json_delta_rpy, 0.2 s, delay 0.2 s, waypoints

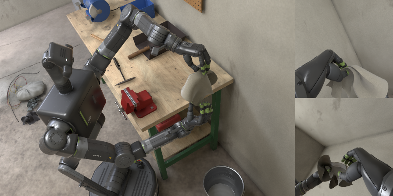R 578 56 1262, 2 39 92, 81 -55 22, 33, tips 15 23 124, 21 71 125, 4 71 126, -12 71 122, -28 75 109. L 594 105 1401, 48 -26 -84, -87 2 -50, 1, tips 14 -33 124, 21 -49 125, 5 -50 126, -13 -48 122, -27 -49 109. Camera 710 -629 2144, -30 58 -76, 95 28 -16

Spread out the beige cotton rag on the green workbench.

{"right": {"position": {"x": -0.1, "y": -0.5, "z": -0.8}, "grip": 0.20, "thumb": {"thumb_x": 0.1, "thumb_y": 6.3, "thumb_z": 0.0}, "index": {"index_x": 0.0, "index_y": -8.2, "index_z": 0.0}, "middle": {"middle_x": 0.0, "middle_y": -9.3, "middle_z": 0.0}, "ring": {"ring_x": 0.0, "ring_y": -8.2, "ring_z": 0.0}, "little": {"little_x": -0.1, "little_y": -8.1, "little_z": 0.0}}, "left": {"position": {"x": -0.1, "y": -0.2, "z": 0.1}, "rotation": {"roll": 0.1, "pitch": 0.0, "yaw": -0.3}, "grip": 0.00, "thumb": {"thumb_x": 4.3, "thumb_y": -30.9, "thumb_z": -13.7}, "index": {"index_x": -2.3, "index_y": 17.3, "index_z": -7.9}, "middle": {"middle_x": -0.2, "middle_y": 8.9, "middle_z": -4.7}, "ring": {"ring_x": 0.3, "ring_y": 0.6, "ring_z": -0.7}}}
